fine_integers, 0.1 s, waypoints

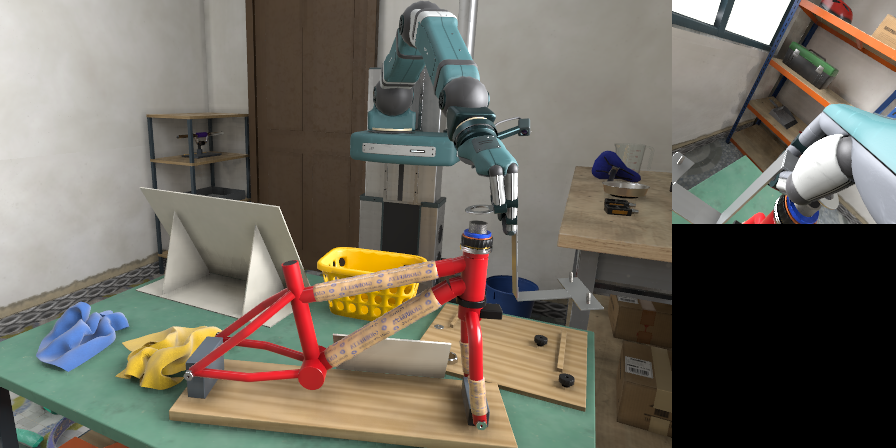R 750 391 1062, 15 27 -95, 95 24 22, 0, tips 16 41 123, 17 50 124, 7 45 62. Base. Camera 1446 431 1234, -89 -39 -26, -40 91 2
74959,39100,106230,-18432,-24418,-4804,0,1587,4100,12271,1711,5002,12422,659,4543,6178,0,0,0

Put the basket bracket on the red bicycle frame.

74912,39180,105525,-18396,-24397,-4826,0,2043,6247,11285,2083,2943,11400,654,4477,6303,-2,0,2
